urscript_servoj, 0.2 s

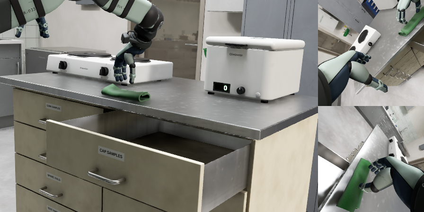R joints 125 23 10 60 -33 -62 -61, 597 -223 222, -1 -1 -100, 21 98 -1, 50, tips 12 8 104, 18 70 105, 3 70 105, -11 71 102. L joints 151 13 67 108 67 -17 3, 460 34 338, 0 0 -100, -100 0 0, 81, tips 13 10 103, 18 -89 104, 3 -89 105, -11 -90 102. Torso joints 664. Camera -292 -1030 388, 78 59 -20, 61 -79 5
servoj([2.1862, 0.4012, 0.1701, 1.0442, -0.5800, -1.0767, -1.0718]) # right
rq_move(97) # right
set_thumb([0.012, 0.008, 0.104]) # right
set_index([0.018, 0.070, 0.105]) # right
set_middle([0.003, 0.070, 0.105]) # right
set_ring([-0.011, 0.071, 0.102]) # right
servoj([2.6380, 0.2330, 1.1712, 1.8776, 1.1670, -0.3016, 0.0521]) # left
rq_move(0) # left
set_thumb([0.013, 0.010, 0.103]) # left
set_index([0.018, -0.089, 0.104]) # left
set_middle([0.003, -0.089, 0.105]) # left
set_ring([-0.011, -0.090, 0.102]) # left
set_torso([0.664])

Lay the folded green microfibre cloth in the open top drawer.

servoj([2.1034, 0.4214, 0.2598, 0.9220, -0.6325, -1.2394, -1.1296]) # right
rq_move(96) # right
set_index([0.018, 0.071, 0.105]) # right
set_middle([0.004, 0.071, 0.105]) # right
